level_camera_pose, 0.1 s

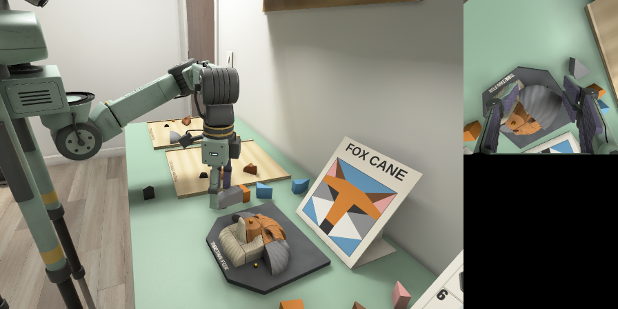R -25 351 502, -1 100 1, 17 0 98, 69. Base. Camera 1311, 1 45 89, 100 -2 0
R494588376499600501517500598069 B500500500

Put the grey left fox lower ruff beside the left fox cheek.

R495593372500600500524500597062
